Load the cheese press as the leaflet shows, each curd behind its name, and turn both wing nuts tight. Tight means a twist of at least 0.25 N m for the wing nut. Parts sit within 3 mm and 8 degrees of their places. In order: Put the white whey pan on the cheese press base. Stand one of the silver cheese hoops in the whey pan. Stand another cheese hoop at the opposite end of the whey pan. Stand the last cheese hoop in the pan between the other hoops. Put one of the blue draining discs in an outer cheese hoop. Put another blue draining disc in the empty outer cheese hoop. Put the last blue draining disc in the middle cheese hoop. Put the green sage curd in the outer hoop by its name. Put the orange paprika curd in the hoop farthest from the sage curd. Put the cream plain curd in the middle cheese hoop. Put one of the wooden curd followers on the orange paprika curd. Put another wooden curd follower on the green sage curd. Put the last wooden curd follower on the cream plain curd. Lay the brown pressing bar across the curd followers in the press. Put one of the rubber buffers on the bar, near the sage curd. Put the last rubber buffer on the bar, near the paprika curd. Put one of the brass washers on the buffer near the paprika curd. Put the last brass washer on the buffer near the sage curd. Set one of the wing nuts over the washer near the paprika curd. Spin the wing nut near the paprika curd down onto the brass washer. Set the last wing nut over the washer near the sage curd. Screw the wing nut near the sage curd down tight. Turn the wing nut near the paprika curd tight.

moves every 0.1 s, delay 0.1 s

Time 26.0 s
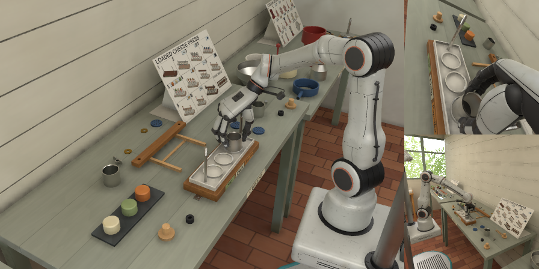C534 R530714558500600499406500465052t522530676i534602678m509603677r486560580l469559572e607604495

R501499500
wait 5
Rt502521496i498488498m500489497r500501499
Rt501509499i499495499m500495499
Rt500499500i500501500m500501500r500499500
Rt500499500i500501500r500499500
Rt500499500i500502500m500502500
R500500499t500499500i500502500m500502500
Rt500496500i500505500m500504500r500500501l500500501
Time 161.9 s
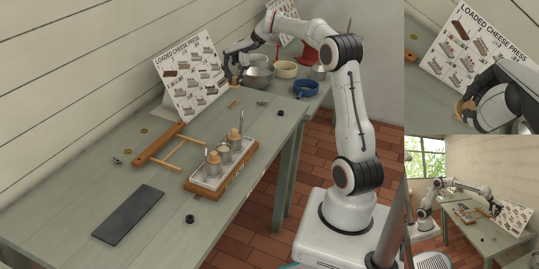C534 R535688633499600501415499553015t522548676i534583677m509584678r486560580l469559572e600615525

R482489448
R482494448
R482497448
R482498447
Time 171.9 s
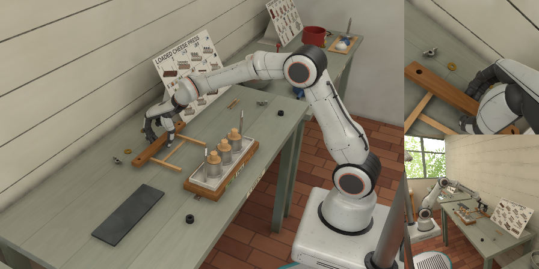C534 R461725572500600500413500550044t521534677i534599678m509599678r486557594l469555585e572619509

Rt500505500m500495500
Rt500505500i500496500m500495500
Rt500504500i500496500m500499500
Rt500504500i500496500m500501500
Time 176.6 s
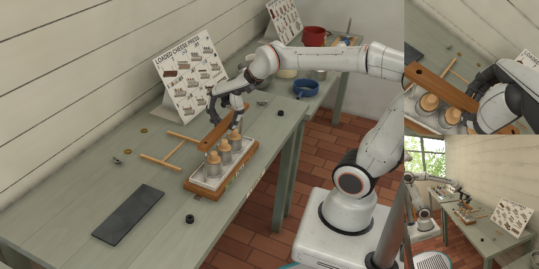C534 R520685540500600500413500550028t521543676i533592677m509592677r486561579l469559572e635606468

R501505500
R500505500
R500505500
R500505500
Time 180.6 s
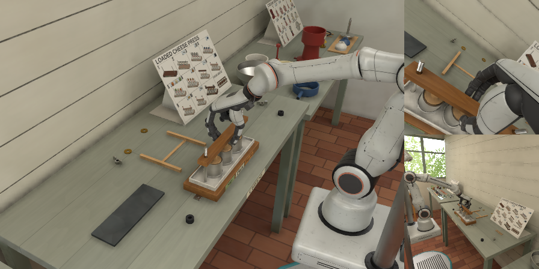C534 R520699540500600500413500550044t521534676i534599678m509599678r486559584l469557576e632605470

R500488499r500500505l501500504
R499477497r500500503l501500503
R497475492
R494481487r500499502l500500502
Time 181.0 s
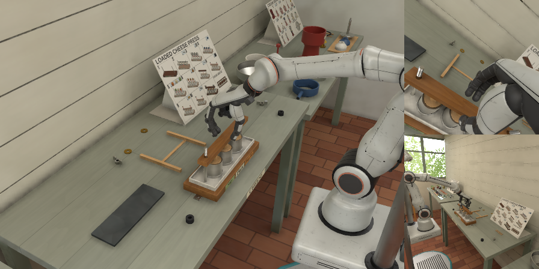C534 R520693539500600500413500550044t521534676i534599678m509599678r486559591l470556583e633606469

R495489489r500499502l500500501
hold
hold
hold
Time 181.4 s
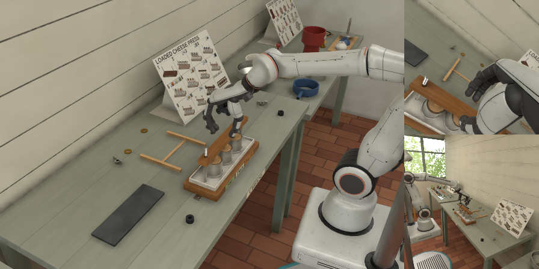C534 R518689536500600500413500550044t521534676i534599678m509599678r486557594l470556584e636606469

hold
Rt500495501i500506502m500496498
Rt500482503i497522504m498478483
Rt500467502i494532502m498466459
Rt501463499i490537497m500469445
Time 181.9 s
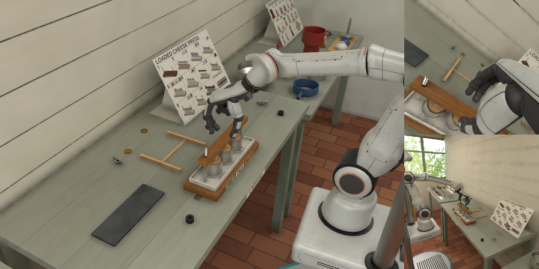C534 R518689536500600500413500550051t521527678i533608680m508590672r486557594l470556584e636606469

Rt501474497i492523496m501489453
Rt500482496i494515496m501498477
Rm501498491
Rm501499494
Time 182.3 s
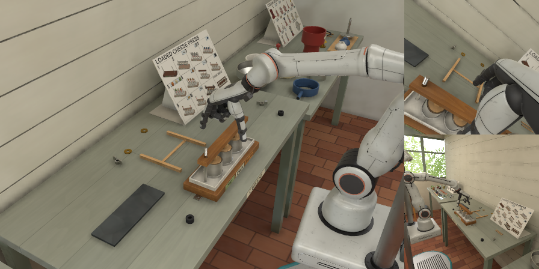C534 R518689536500600500413500550093t522489676i523645677m508563612r486557594l470556584e636606469

hold
hold
hold
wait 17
R496497490500498500500t500509502i500498501
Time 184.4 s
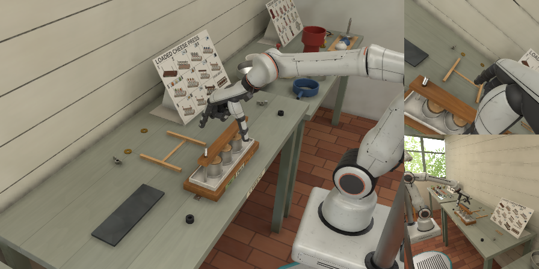C534 R518689536500600500413500550100t521484675i521649676m509562606r486557594l470556584e636606469

R491493478500496500500t500514502i500492502
R485490467500495500500t500517502i500489502
R482490460500494500500t500512500i500489501
R481492456500493500500t500510500i500488500
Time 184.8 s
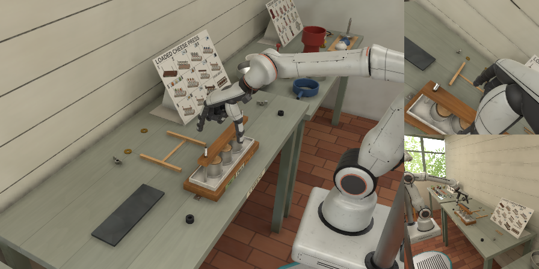C534 R514686527500600500411500546082t522498677i521640678m509562606r486557594l470556584e638607471

R481494455499493501500t500510500i500489500
R480497454499493501500t500512500i500490500
R480501453499493501500t500510500i500489500
R481510456498493501500t500508499i500489499
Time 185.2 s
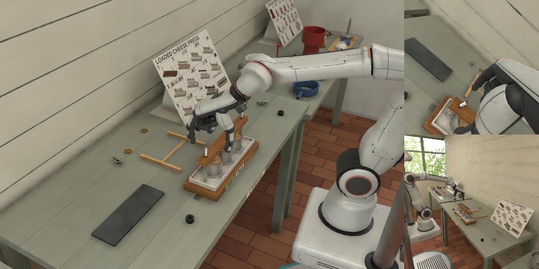C534 R507684511500600501408499538063t522510677i521627678m509562606r486557594l470556584e639606477

R483519459498493501500t500507495i500489497
R485530465499493501500t500509488i500488487
R488538471499494501500t501509483i502487479
R490543476498495501500t500504490i502490483
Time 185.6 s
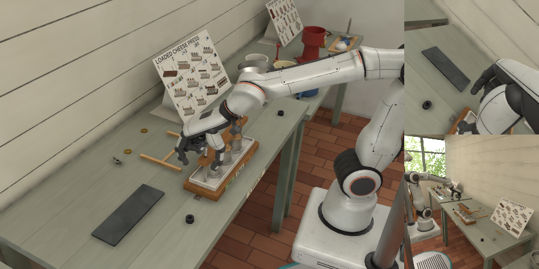C534 R498691490499600502404499527040t522524671i522609673m509562606r486557594l470556584e632605482

R492545478498495501500t501504491i501497492
R492543480499495501500t501508494i500497499
R493540482499496502500t500503498i500498499
R495534485499497502500t500505500i501493498m500500497r500500497l500500498
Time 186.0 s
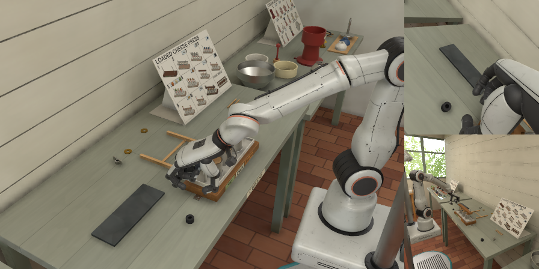C534 R493710480500600501402499520027t523532657i523599656m509562606r486557594l470556584e621603482

R496525489499497501500t500501498i500498500m499500500r500499500l501500500
R498513494t501502498m500500501r500500501
Rt501500498
Rt501501499l500500501
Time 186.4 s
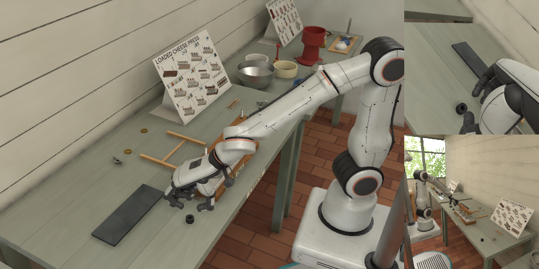C534 R491721474499600500401499515022t523536655i524596656m509562605r486557593l470556584e613603482

Rt500501500
hold
hold
R501499502
hold
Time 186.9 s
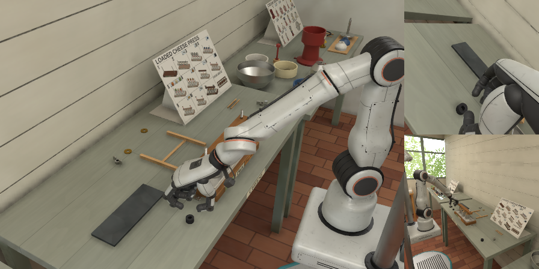C534 R491721474498600500401498515021t524537655i524596656m509562606r486557594l470556585e613603482

hold
hold
R500506501
R499511501
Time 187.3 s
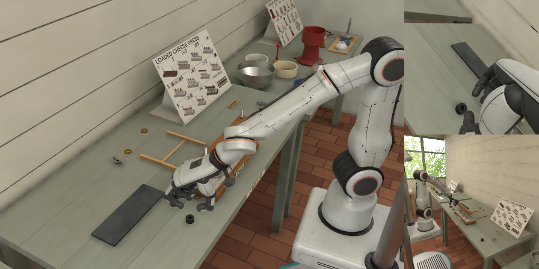C534 R491721475498600500401498515021t524537655i524596656m509562606r486557594l470556585e614603482

R499513501
R499511501
R500514501
R501518501
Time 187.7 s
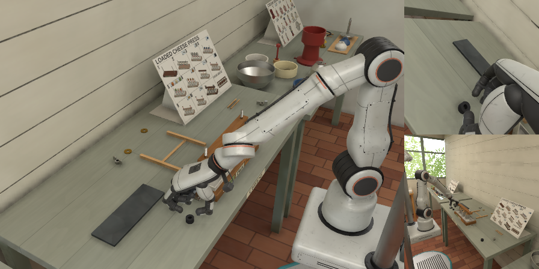C534 R490726475499600500401499515021t524537655i524596656m509562606r486557594l470556585e610603482

R502517500
R501511500
hold
R501500501
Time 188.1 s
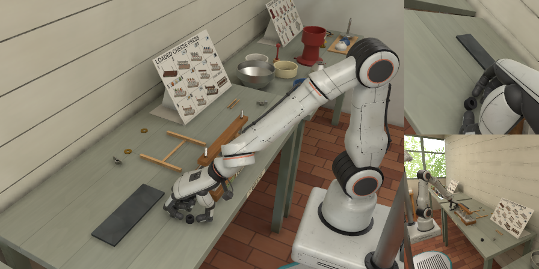C534 R490733475499600500401499515021t524537655i524596656m509562606r486557594l470556585e605604481

hold
hold
Rt500503500i500497500
Rt501505500i501495500
hold
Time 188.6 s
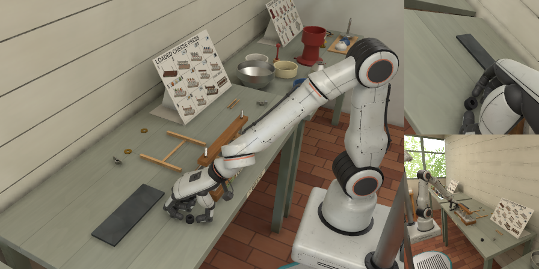C534 R490733475498600500401498515020t524537655i524596656m509562606r486557594l470556585e605604481

Ri500495500
Ri500495500
Rt500502500
Rt500503500i501495500
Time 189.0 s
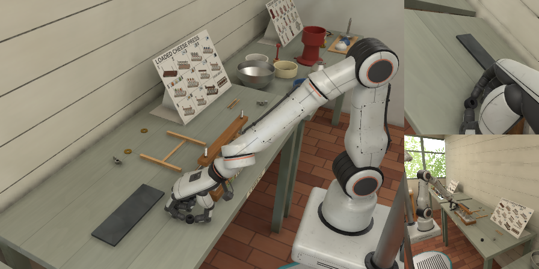C534 R490733475498600500401498515012t525542655i525589656m509562606r486557594l470556585e605604481

Rt500504500i501495500
Rt500499500i500499500
Rt500501499i500499499m500500499r500500499l500500499
Rt500504498i500497498m500500496r500500496l500500496
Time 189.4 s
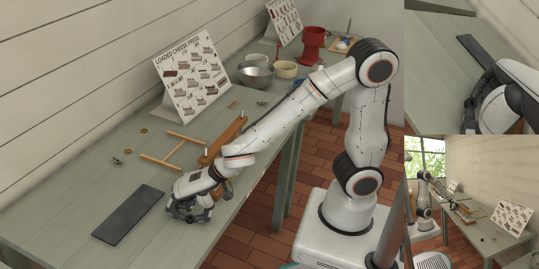C534 R490733475498600500401498515010t524543655i525586657m509562606r486557594l470556585e605604481

Rt501506497i501495497m500499495l501500496
Rm500500495r500500496l501501496
Rt501506498i501494498m500500495r499500496l501501496
Rm500500495r499500496
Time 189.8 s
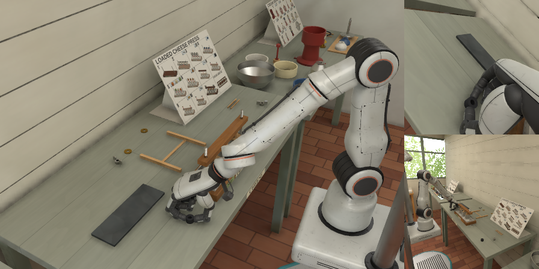C534 R490733475498600500401498515008t525545654i525586656m509562600r486557589l470556580e605604481

Rt500505499m500500496r500501496l500501497
Rm500500496r500501496l500501497
Rm500500496r500501496l500501497
Rm500500496r500501496l500501497
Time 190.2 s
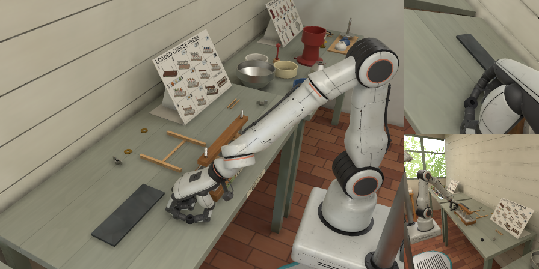C534 R490733475498600500401498515008t525545654i525585656m509562594r486558584l469558576e605604481

hold
R500497500m500502498r499502498l500501498
R500487501
R501475503
